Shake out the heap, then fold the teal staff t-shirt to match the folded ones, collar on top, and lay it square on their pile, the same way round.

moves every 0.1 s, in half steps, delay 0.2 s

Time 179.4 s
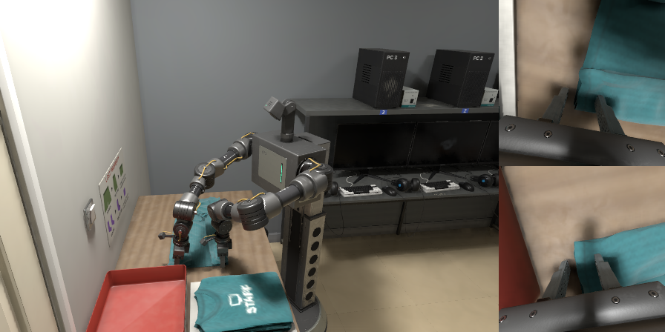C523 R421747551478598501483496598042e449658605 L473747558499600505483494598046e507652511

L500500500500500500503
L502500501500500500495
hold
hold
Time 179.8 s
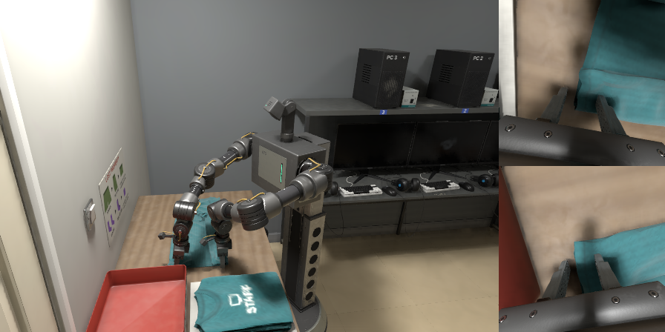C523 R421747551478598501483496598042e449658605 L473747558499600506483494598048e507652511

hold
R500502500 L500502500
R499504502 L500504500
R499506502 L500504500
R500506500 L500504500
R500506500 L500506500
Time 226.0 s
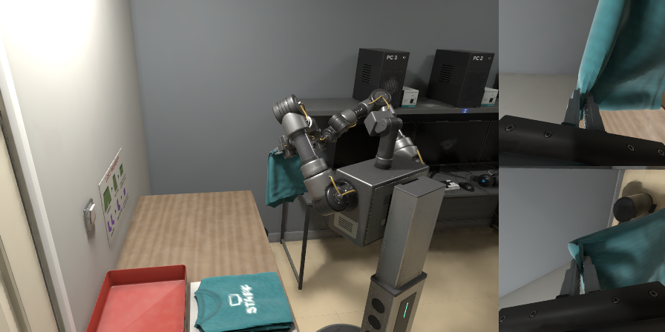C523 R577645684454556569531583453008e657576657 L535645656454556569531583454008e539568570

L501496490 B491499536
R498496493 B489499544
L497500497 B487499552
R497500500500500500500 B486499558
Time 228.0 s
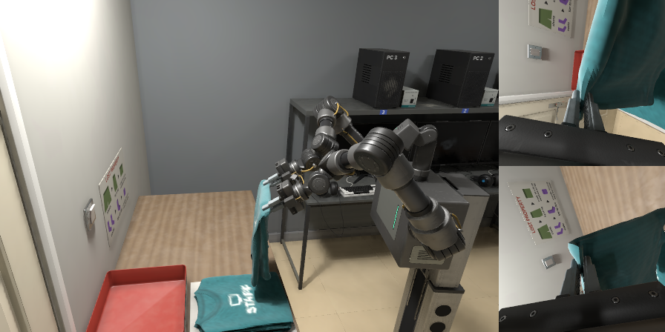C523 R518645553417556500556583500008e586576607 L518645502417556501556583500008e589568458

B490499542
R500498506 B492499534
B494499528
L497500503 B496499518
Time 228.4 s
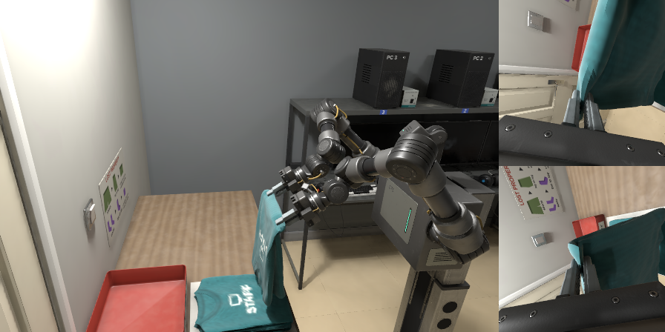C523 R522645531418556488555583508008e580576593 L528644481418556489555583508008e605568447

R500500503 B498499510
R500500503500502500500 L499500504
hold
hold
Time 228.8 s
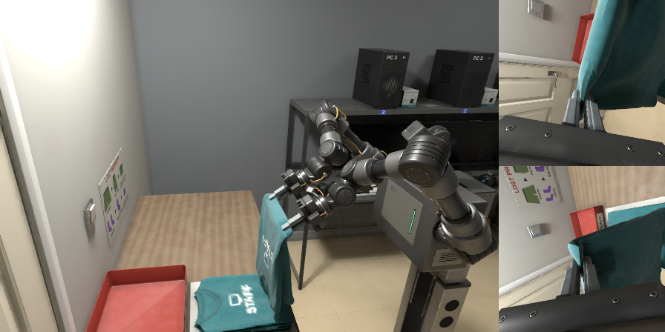C523 R523645525418556485555583510008e579576589 L532645475418556485555583510008e612569444

hold
hold
L501498498
R502500501
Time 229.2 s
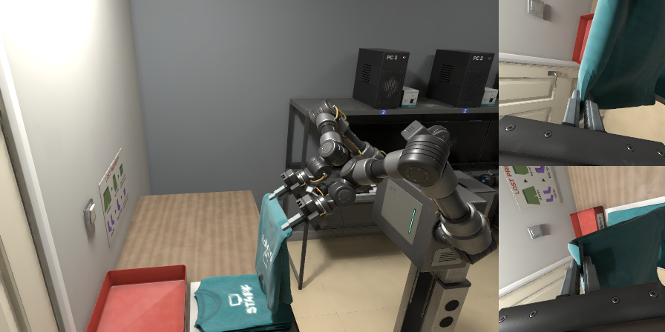C523 R523645525418556485555583509008e579576588 L531645475418556485555583510008e612569444

hold
hold
hold
B500500500
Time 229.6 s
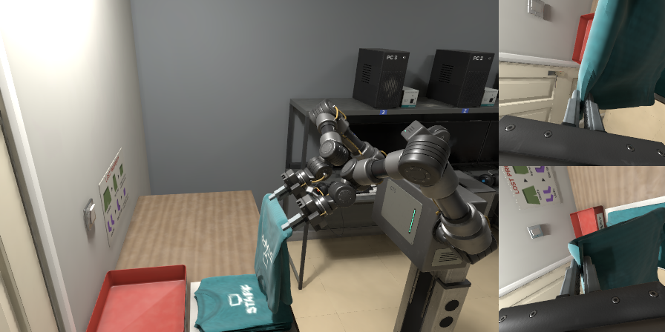C523 R523645525418556485555583510008e579576588 L532645475418556485555583510008e612568444

hold
hold
hold
hold
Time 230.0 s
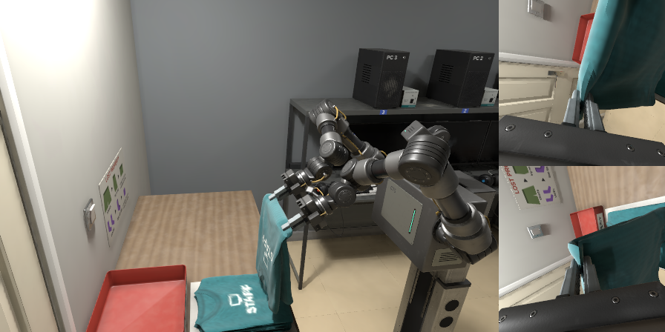C523 R523645525418556485555583510008e579576588 L532645475418556485555583510008e612568444

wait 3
R498498499 L497500500
R496498499502502501500e509490489 L494502500500502500500
R489498498e508492488 L490502499
R483498496502500501500 L485500495
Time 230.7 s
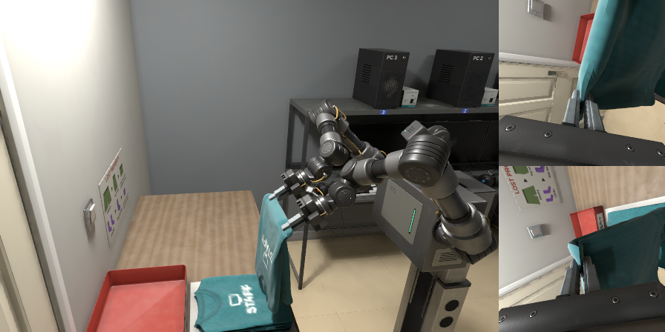C523 R523645525418556485555583510008e579576588 L531645475418556485555583510008e612569444

R476500495 L476498495500500503500
R467502495500500503500 L464500496
R459500496499500504500 L457502495500500503500
R451498492499500504500 L451500492500500503500
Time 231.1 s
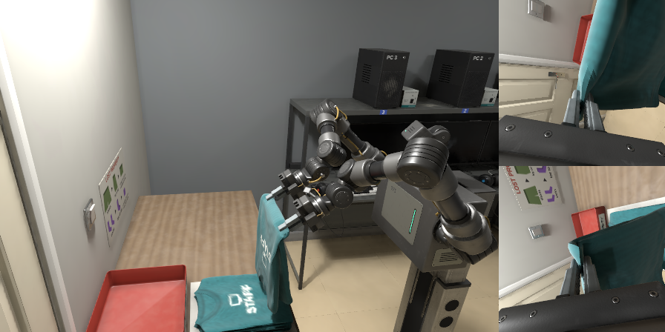C523 R520645524418555486555583510008e579576587 L528645474418555486554583509008e611570443

R445496490500500506500 L448500490499500504500
R441498489500500506500 L444498489500500506500e474530488
R437500491500498506500 L438498489500500506500e468540483
R433502489498498506500e482524493 L431498488499500507500
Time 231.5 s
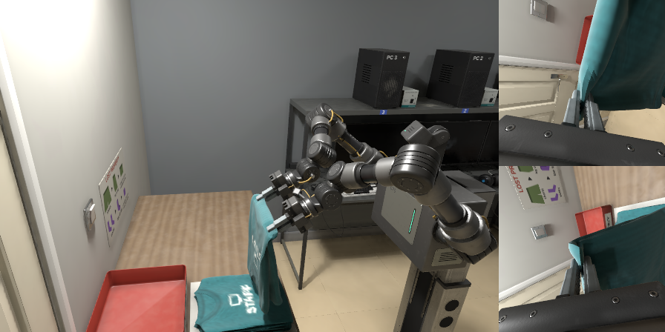C523 R510645523416553486552585509008e575580586 L518645473417554485553584509008e606574442

R428504488498500506500 L427500487499500507500
R425502486499500507500 L425500489499500507500
R427502487499500507500 L425500489499500507500e466548497
R425502489499500507500 L424504490499500507500e463554497
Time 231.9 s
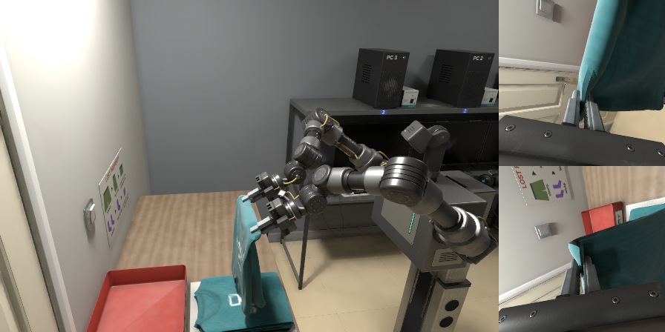C523 R496645520415550486549587509008e571586585 L504645471415550485550586509008e600582440

R428504488499500507500 L423506489499500507500
R431506488499498507500 L425506489499500507500
R433508489498498506500 L431506491499500507500
R436506492498500506500e487534473 L437504493e471550509
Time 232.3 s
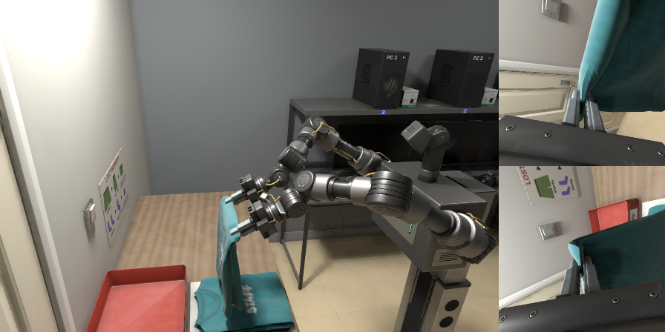C523 R480646518413546486546589508008e567593580 L488646468413547485546588508008e593592441

R443508493500500506500 L444506494500502506500
R450508491500500506500 L451508489500500506500
R457508492 L457508492500500506500
R464506496499500504500 L463506497499500504500
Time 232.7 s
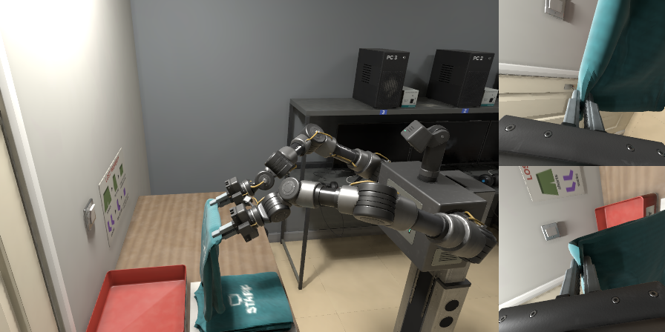C523 R466648516411543485543590508008e564600575 L475648466412544484543590508008e587602444

R471504496 L473502498
R479502497 L480502499500500503500
R487500497 L489500498
R494498498 L494500498500500503500
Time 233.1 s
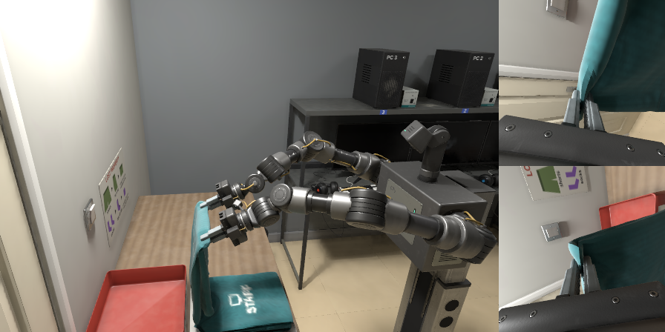C523 R458650515410541485541591508008e562606570 L467649465411542484541591507008e584608448

R498498499
R500498500500500503500
hold
hold
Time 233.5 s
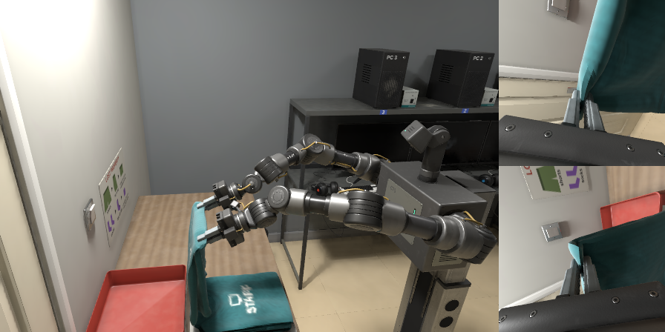C523 R456650514410541485541591508008e561608569 L465650464410541484540591507008e583609449

hold
hold
R502498501
hold
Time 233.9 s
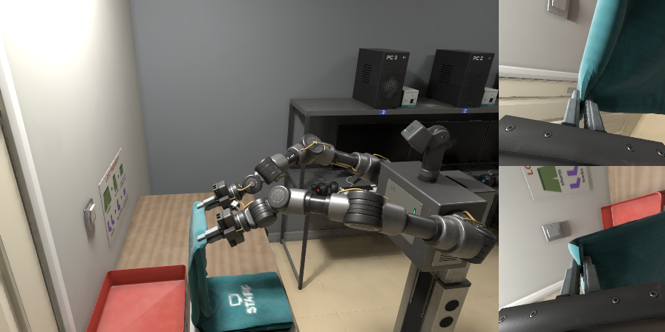C523 R456650514410540485540591508008e561608569 L465650464410541484540591507008e583609449

hold
hold
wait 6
R507526501498498499500 L506524502
R517556504e484530531 L517552504501500498500
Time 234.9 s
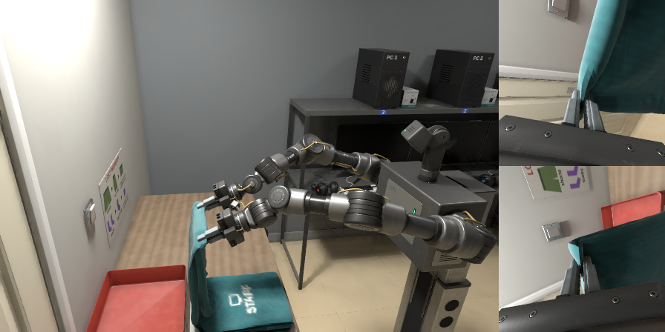C523 R456650514410540485540591508008e561608569 L465650464410541484540591507008e583609449

R536580510 L539578510
R555588513 L559586511
R572586514500500500500 L573588513
R580584514 L580586511500500500500
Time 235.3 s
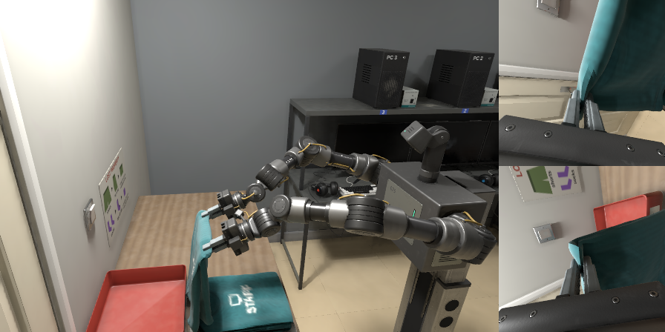C523 R461662515410541484540591507008e559612574 L470661466410542485541591507008e583611446

R579580513501500498500e493518526 L579582513500500497500
R573580513e493522515 L575582514
R572578514e494526510 L571580516e497542473
R573576513500500497500e492534506 L569576515501500498500e495552472
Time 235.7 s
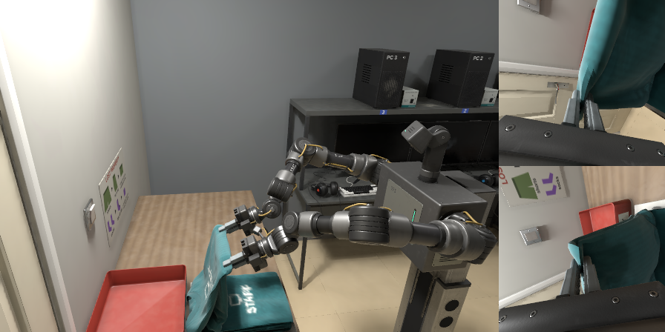C523 R477679518410541484541591507008e557617582 L486679468411542485542591507008e583614438

R572572509e492536501 L569572512
R570568508e493540496 L569568512
R570568510501500498500e492544491 L572568512
R570570513 L570566510500500497500
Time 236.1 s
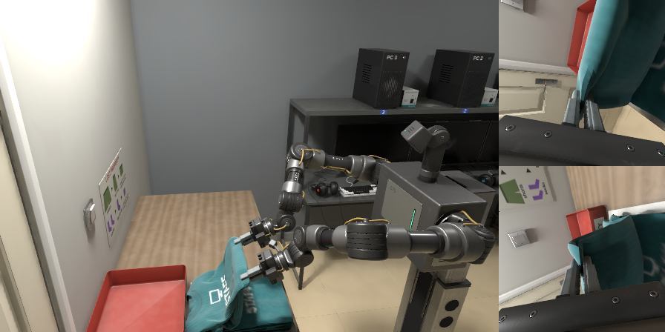C523 R492694520411543484542590507008e555623584 L501694471411543485542590508008e582623434

R565566511 L566562509
R562566508501502498500 L562562508
R559564508e496568483 L557562510
R556562509e500570484 L553562509
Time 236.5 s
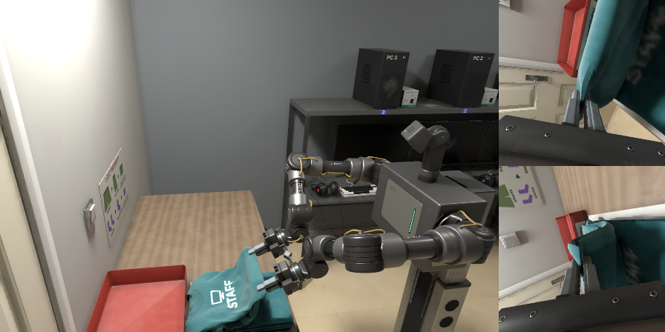C523 R506708523411543484543590508008e554633583 L515708473412544485544590507008e581633434

R552560508500500500500e503574487 L552560510501500498500
R549560508501500498500e506582490 L551556512
R542550507501500498500e508580497 L543548511
R538544509e511584512 L538544509500498497500
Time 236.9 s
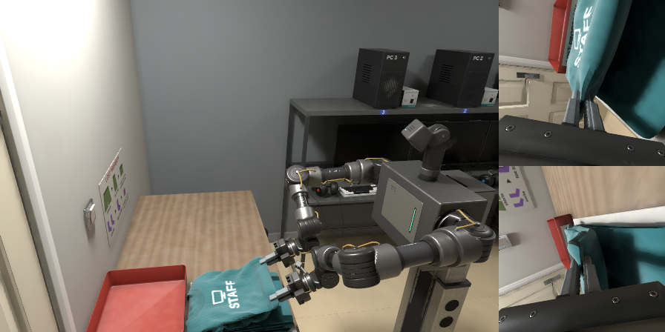C523 R518721525412544484544590508008e554648580 L526720476412545486544589508008e581646435

R533540510e517592533 L533540505e518582494
R529536509500500500500e520586541 L529534504e524574484
R523526507501500498500e520568535 L524528502e524562481
R519518503e516548524 L520520501500500500500e519544484
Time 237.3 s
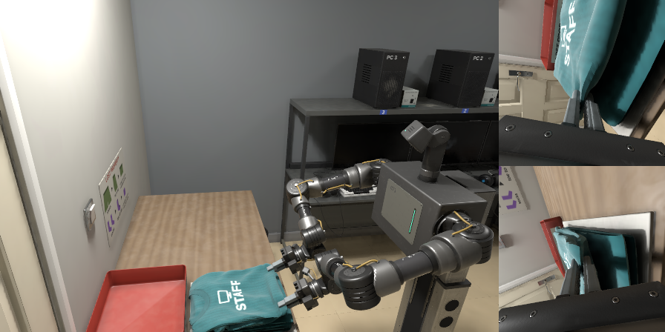C523 R525730526412545484545589508008e557665583 L534729477413547485546589508008e583663435

R514510502e510528516 L513514500e512526489
R509504502498500499500e505514512 L507506501501500498500e508512491
Re502506507
L502500501
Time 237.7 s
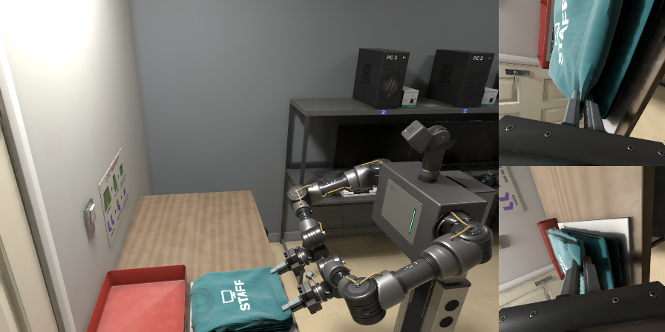C523 R528734527413546485545589508008e561676588 L537733477413547485546588508008e587673432

hold
hold
R503500500 L506504500
R507502501503502500500 L510506501
R510504503e520540525 L513506503e524542484
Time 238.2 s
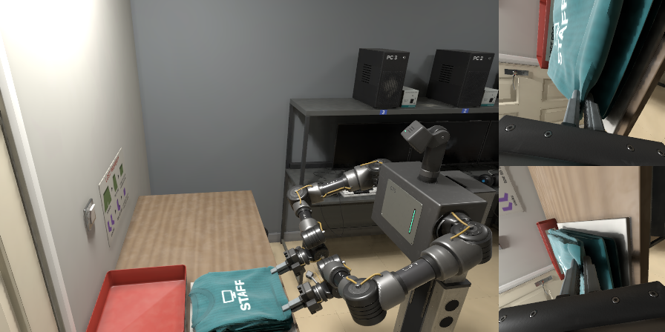C523 R529734527413547485546589508008e561677589 L537733477413547486547588508008e588673431

R515504507e515528526 L516502506e530550481
R515500505e511518520 L517502504e528544482
R516502506 L515502505e523532488
R510500503 L510502503e515520492
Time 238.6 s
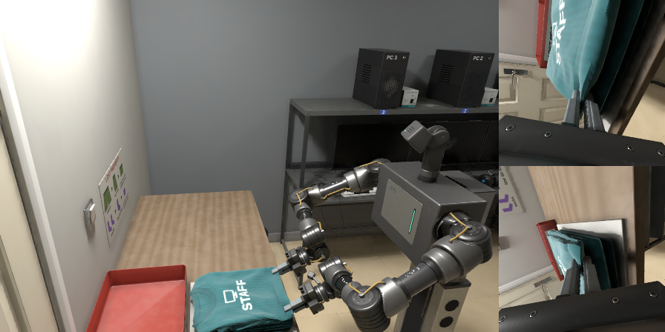C523 R530734527413547486546588508008e564683593 L539734478413547485547588508008e592680429

R507500504e501500508 L509500502500500500500e511510491
Re495490503 L504500501e505502494
Le501500496
hold
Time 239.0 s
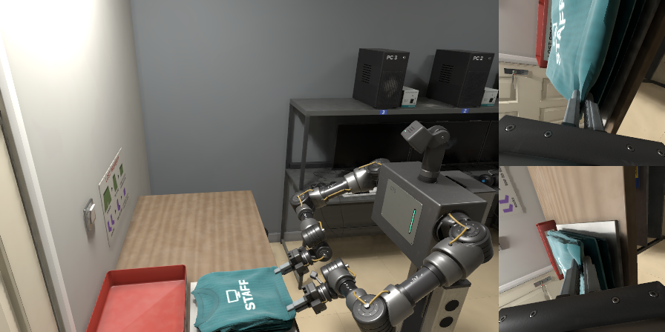C523 R533735528413547486546588508008e566687596 L542735479413547485547588508008e595685426

hold
hold
R500496500498498499510 L497496500500500500509e500496500
R499492502498498499522 L493492499500500500521e497490497
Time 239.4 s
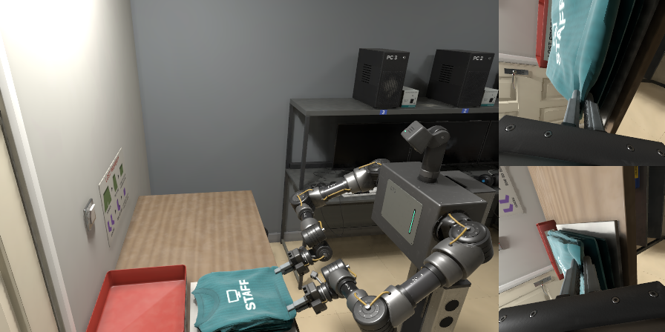C523 R533735528413547486546588508008e566688597 L542735479413547485546588508008e595685426

R497488500e495488509 L493488499e499490492
R497492500500500500505e501494508 L493488499500500500520e502494489
R497492500e499494507 L496492499e503496490
R501496498e502500507 L501494498e505500491
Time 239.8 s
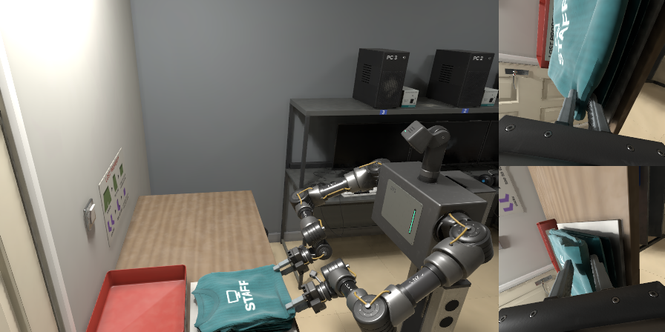C523 R533733528413547485546588508030e565686598 L541733479413547485546588508026e595683425

R508498499e506508511 L510496501e511510491
R517500502e512518513 L519498503e519524490
R526500507e521530518 L526500504e529536491
R533500507500500500505 L532500506e535544490
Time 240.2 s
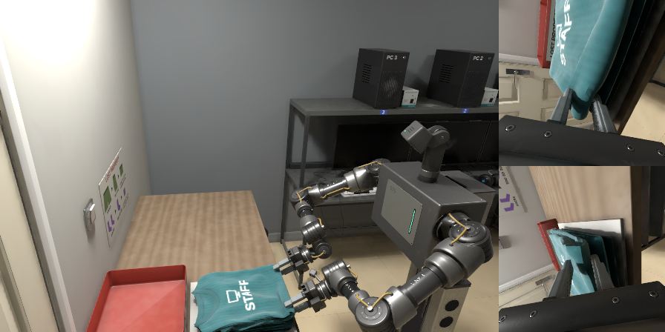C523 R533732528413547485546588508031e566686600 L541732479413547485547588508032e596684423

R538498509 L538500509e538548493
R540496508500500500508 L542498507500500500507e539548494
R542494512 L543496505e542544494
R541492514500500497516 L543492502500500497523e546544489
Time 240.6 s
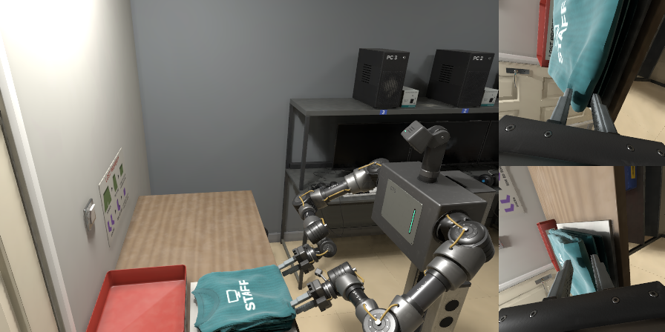C523 R539732529413547485546588508031e572694604 L547732480413547485547588508032e603693421

R536490513501500496500 L540490500501500496500
R531488510501500496515 L533490499501500496521
R523490507501500496500 L524492500501500496500
R515492505501500496500 L516492500501500496500
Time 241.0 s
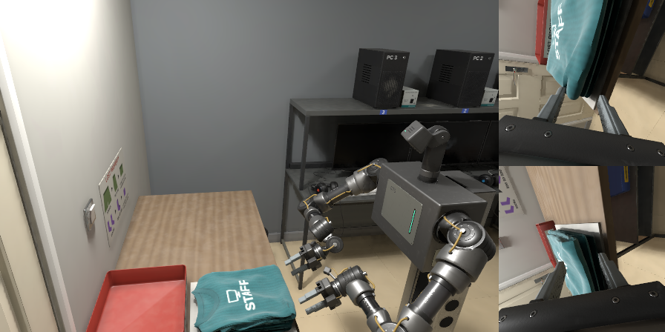C523 R547731532414549485548587508055e580703609 L556731480414549485549587508055e613702419

hold
hold
hold
B499500500
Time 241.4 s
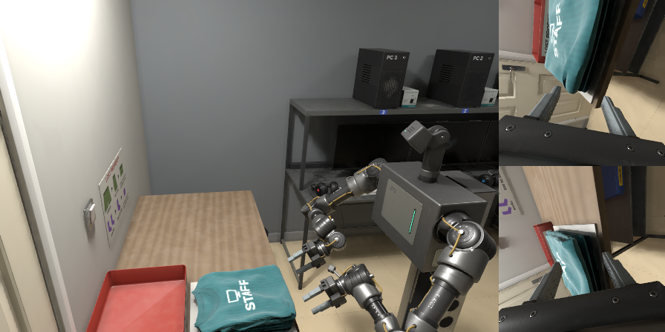C523 R551729533416552485551586509068e584707611 L559729480416552486551585509069e618707419

B491500500
B477500500
B463500500
B452500500
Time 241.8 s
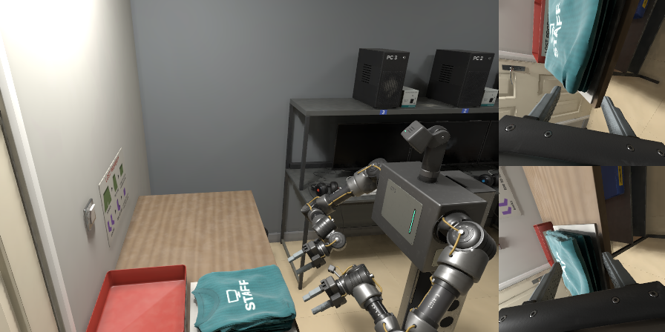C523 R551729533416552485551586509068e585707611 L560730480416552486551585509069e619706419

B446500500
B446500500
B450500500
B461500500
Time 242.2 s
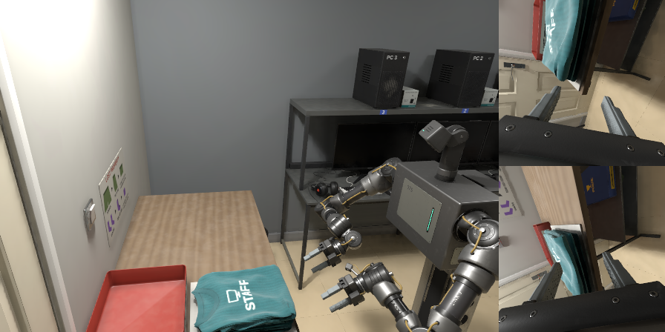C523 R571729537415551485551586509068e604707615 L580729484416552486551586509069e638706422

B475500500
hold
hold
hold
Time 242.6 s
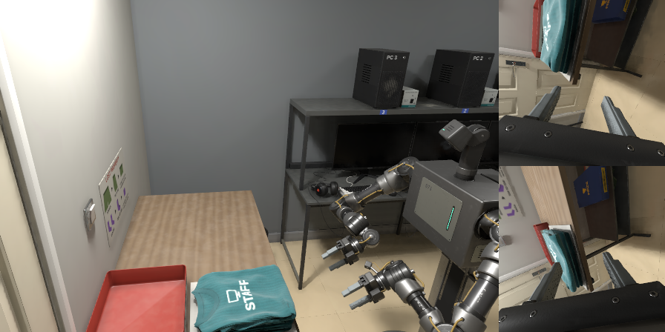C523 R588728540415551485550586509068e621707618 L597729487415551485551586509069e655706425

hold
hold
L504498501
hold
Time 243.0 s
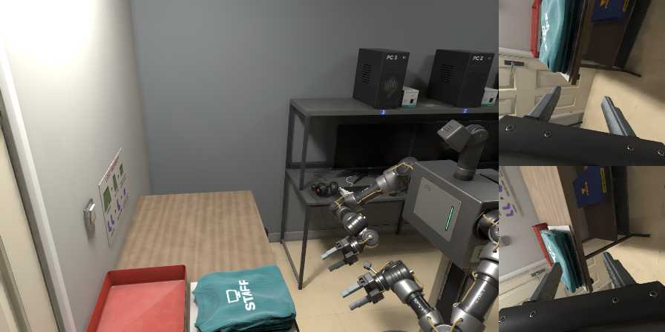C523 R587729540416552485551586509068e621707618 L596729487416552486551585509069e655706425

hold
R500500500
hold
hold
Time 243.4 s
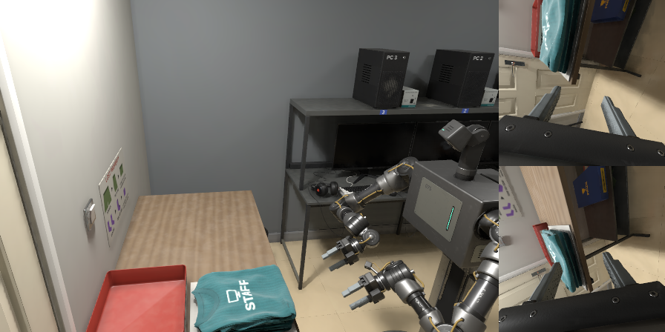C523 R588729540416552485551586509068e621707618 L597729487416552485551585509069e655706425

hold
hold
hold
hold
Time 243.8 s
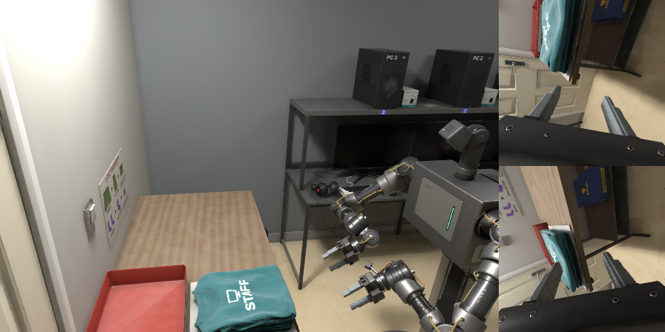C523 R588729540416551485551586509068e621707618 L597729487416552485551586509069e655706425

hold
hold
hold
hold
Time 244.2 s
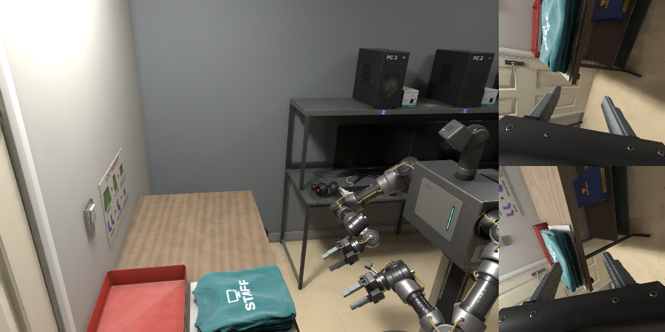C523 R588729540416551485551586509068e621707618 L597729487416552485551586509069e655706425

hold
hold
hold
hold
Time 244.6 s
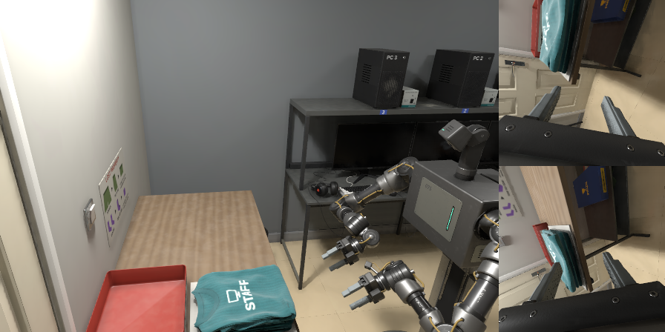C523 R588729540416551485551586509068e621707618 L597729487416552485551585509069e655706425

done
